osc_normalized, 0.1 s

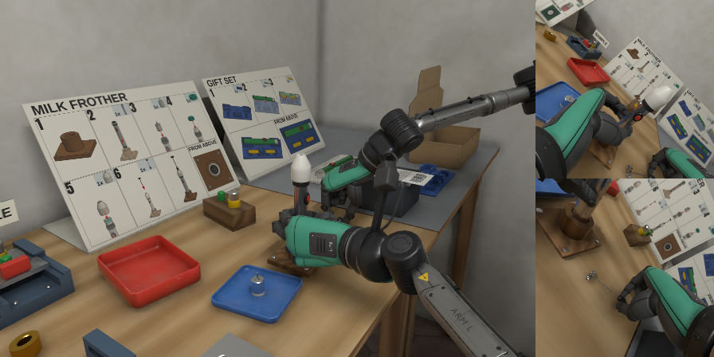R 537 -131 15, 7 -18 -98, 94 34 0, 2, tips 15 35 124, 16 60 125, 7 45 62, -10 43 56, -22 42 51. L 527 35 91, 63 -76 -17, -77 -64 0, 16, tips 12 -32 124, 18 -63 125, 5 -63 125, -10 -43 56, -22 -42 51. Base. Camera 196 570 383, 56 -75 -34, -81 -59 -2

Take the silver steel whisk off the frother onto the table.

[0.000, 0.000, 0.000, 0.000, 0.000, 0.000, 0.92, 0.000, 0.000, 0.000, -0.001, 0.013, 0.002, 0.000, 0.000, 0.000, 0.000, 0.000, 0.000, 0.000, 0.000, 0.000, 0.000, 0.000, 0.000, 0.000, 0.000, 0.000, 0.97, 0.000, 0.000, 0.000, 0.000, 0.000, 0.000, 0.000, 0.000, 0.000, 0.000, 0.000, 0.000, 0.000, 0.000, 0.000, 0.000, 0.000, 0.000]
